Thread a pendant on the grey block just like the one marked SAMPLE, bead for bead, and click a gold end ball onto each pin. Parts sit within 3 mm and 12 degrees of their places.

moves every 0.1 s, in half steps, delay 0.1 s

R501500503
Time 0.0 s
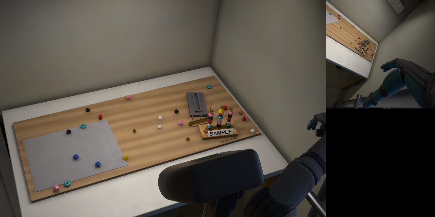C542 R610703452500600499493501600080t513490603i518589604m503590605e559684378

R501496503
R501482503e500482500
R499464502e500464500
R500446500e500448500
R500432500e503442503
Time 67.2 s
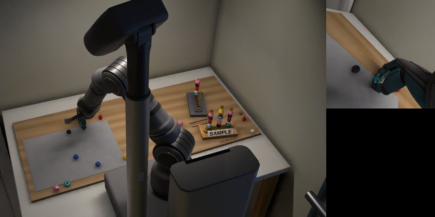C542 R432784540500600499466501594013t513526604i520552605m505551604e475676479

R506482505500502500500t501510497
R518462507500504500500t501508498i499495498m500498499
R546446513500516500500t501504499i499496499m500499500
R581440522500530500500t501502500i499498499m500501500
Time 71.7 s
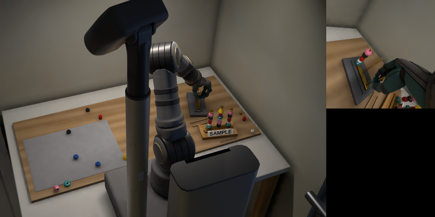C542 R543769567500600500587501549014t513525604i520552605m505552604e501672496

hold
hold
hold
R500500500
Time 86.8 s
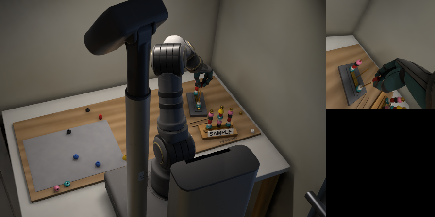C542 R543751567499600500587501549004t512531604i520550605m505545604e507665486

R497518497
R503518500t503509497i498493498m500499500
R508514499t503507498i499493498m500501500
R510514501t502505498i499494498
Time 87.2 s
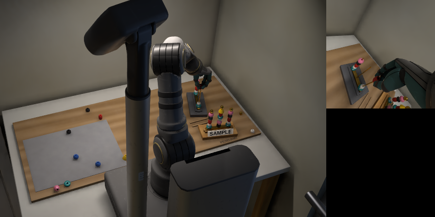C542 R543754567499600501587501549004t512531604i520551606m505545604e506666486

R507512501t502503499i499494498m500502500
R504514501i499495499m500502501
R502524501t502505499i499493498m500501501
R502538501t502507498m500499500
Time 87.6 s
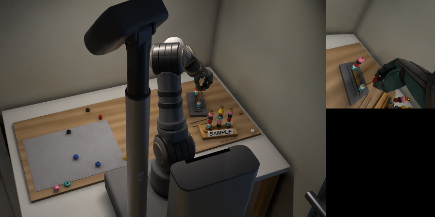C542 R544756567498600501587501549006t513530604i520551606m505547604e506666488

R500556503
R499566502t502506498i499494498
R499566502t502505499i499495498
R498556499
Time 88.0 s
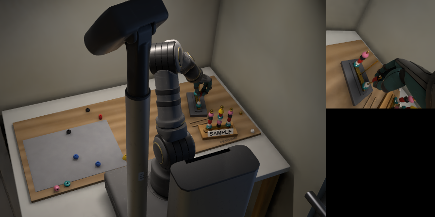C542 R544765567499600501587501549006t512530604i520550605m505546604e503670493

R498538499
Ri499496499m500501501
Rt502505499
Rt502504499i499496499
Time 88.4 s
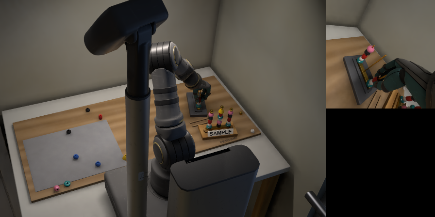C542 R543769567499600501587501549006t512530605i520550606m505547605e501671496

Rt502503499i499497499m500501500
Rt501502499
Ri500498499
R500498503t500501500i500499500
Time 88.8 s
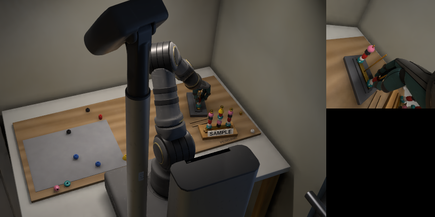C542 R543770567498600501587501549007t513529605i520550605m505547605e501671496

R500492503t500500501i500501500
R500474503t500499500i500501500m500501500
R500450500t500498500i500502500m500502500
R500420500t500498499i500503500m500503500
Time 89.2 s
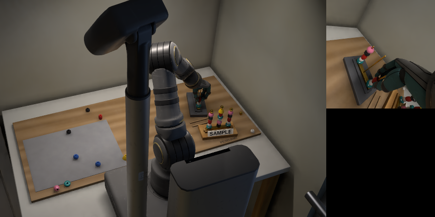C542 R543767567499600501587501549010t512527605i520552606m505548605e502670494

R498400499t500495500i500506500m500506500
R487398497500496500500t500490500i500510500m500512501
R467412496500490500500t501488500i500511500m500513501
R430444496500478500500i500507500
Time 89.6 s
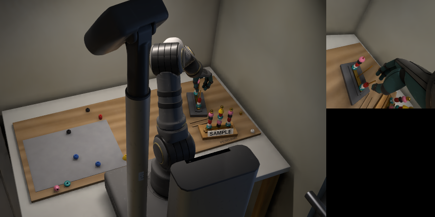C542 R542752567498600501586501551029t512519605i520561606m505559605e506665485

R396474495500466500500
R369504496498456499500t500499500
R354522496498452499500
R348532496498448499500
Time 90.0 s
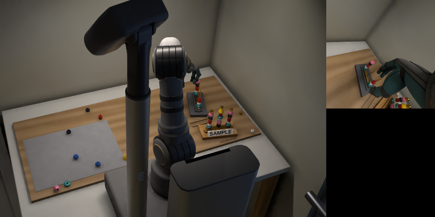C542 R525750566499600501575500566037t513514605i520564606m505564606e506663479

R348538496500448500500
R349538495499446502500
R349538492499448502500
R349540489499448502500
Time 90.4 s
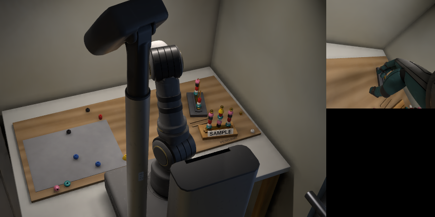C542 R501756566499600500554500584037t513515605i520564606m505564606e503664479

R349542487500448500500
R347542488500446500500
R347544491500446500500
R346544492499446502500
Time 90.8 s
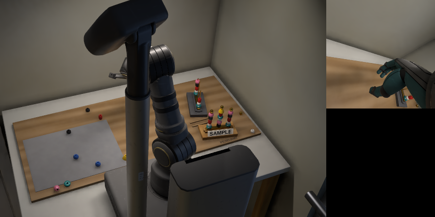C542 R478762564500600500528500596037t513515605i520564606m505564606e496666481

R345544494499446502500
R348544494499448502500
R351544493500448500500
R352542495500448500500
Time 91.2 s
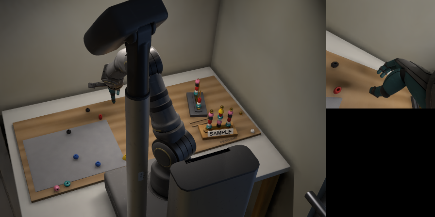C542 R455769564500600499501501600037t513515605i520564606m505564606e487671486

R359540496502450501500
R385540496500460503500
R420536498500472503500
R456526499
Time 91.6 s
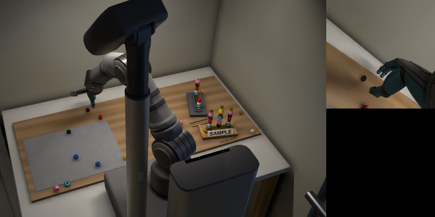C542 R436775563500600499478501598037t513515605i520564606m505564606e480677490

hold
R493506499
hold
R500500500500500500500
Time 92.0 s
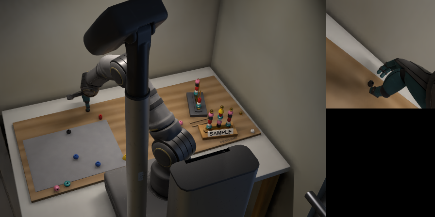C542 R433777563500600499475501597037t513515605i520564606m505564606e479679491

hold
hold
R502520501t500504500i500496500m500497500
R503540500t500510500i500491500m500491500
R501544498t500513500i500487500m500487500
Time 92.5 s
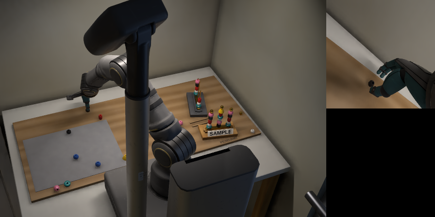C542 R433779563500600499475501597030t513518605i520561606m505561606e477680491

R503534500t500504499i500498499m500498499
Rt500508498i499496499m500496498
Rt500503500i500496500m500496500
Rt500503500i500496500m500497500
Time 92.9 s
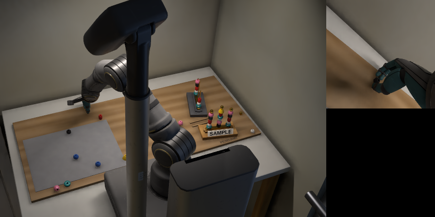C542 R433784563500600499475501597013t513527604i520553605m505553605e475682491

Rt500506498i499496499m500496499
Rt501511496i499495498m500495497
R502498501t501509497i499497499m500496498
R509480502500502500500t500507498i500497499m500496499e520486504
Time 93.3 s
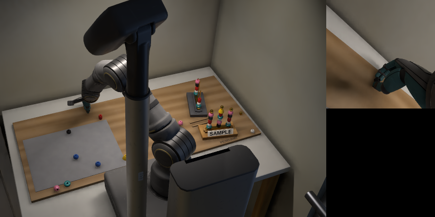C542 R433784562500600499475501597010t513529604i520551605m505552605e474682491

R523460504500506500500
R559450505500518500500
R595450505500530500500m500495498
R627452506500542500500
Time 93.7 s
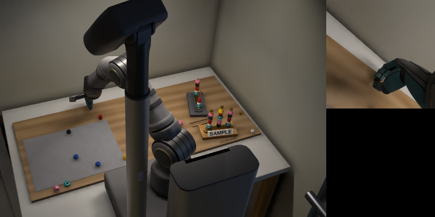C542 R439778563500600499482501598011t513528604i520551605m505552605e480678490

R645454508500548500500
R653456509498552499500t501509497i499496499m500494498
R657458507498554499500t501510497i499495499
R658456506498554499500t501511497
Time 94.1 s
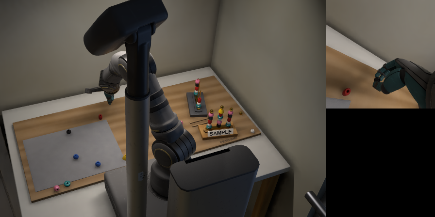C542 R461771564499600499508501600010t513529604i520551605m505552605e487671485

R659454504498554499500m500494497
R658454506500554500500
R655456509500554500500
R654458510498554499500
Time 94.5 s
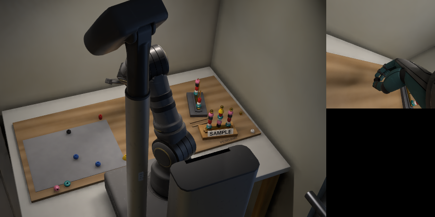C542 R485764565499600500535501594010t513529604i520551605m506552605e496666482

R654460510498554499500
R654458510498554499500
R654458510498554499500
R654456510500554500500
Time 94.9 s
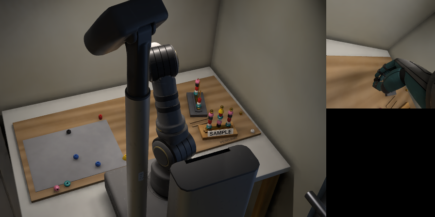C542 R509758566499600499560501580010t513529604i520551605m506552605e502664481

R654458510501554498500
R653460509501552498500
R645466508500548497500
R620480508498540499500
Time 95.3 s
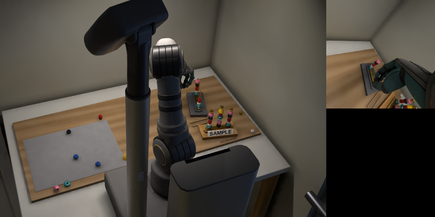C542 R532751567499600500580501560010t513529604i520551605m506552605e506664482

R587496506498530499500
R551502504
hold
hold
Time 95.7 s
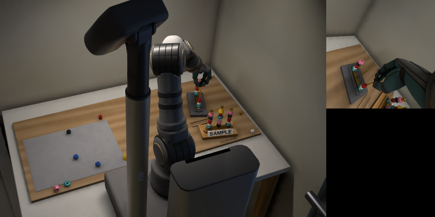C542 R543751568499600499587501550010t513529604i520551605m506552605e506666486

hold
hold
hold
R496510499502500501500
R491520498503500503500
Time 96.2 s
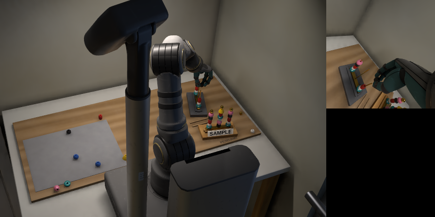C542 R543751568499600499587501549010t513529604i520551605m506552605e506666486

R495524496
R501520498
R507516498
R510512501
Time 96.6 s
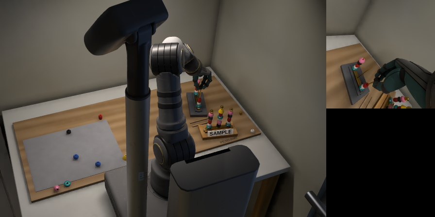C542 R543754568498600500587501549010t513529604i520551605m506552605e505666487

R508512499
R504514501
R502526501
R499540502
